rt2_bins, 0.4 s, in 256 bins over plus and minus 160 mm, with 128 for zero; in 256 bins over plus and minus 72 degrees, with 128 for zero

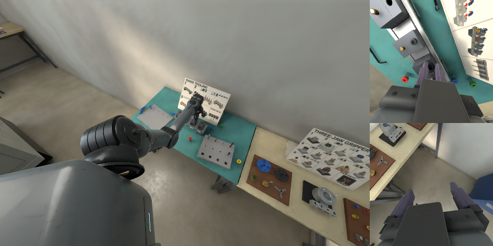R 531 -294 1105, 61 -12 -79, -4 -99 11, 94. L 410 643 982, 0 1 -100, 99 11 0, 18. Base. Head 76 56. Camera 177 69 1801, 14 55 -83, 97 -24 0

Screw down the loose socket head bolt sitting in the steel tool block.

0 128 128 128 128 128 128 0 128 128 128 128 128 202 207 128 128 128 128 128
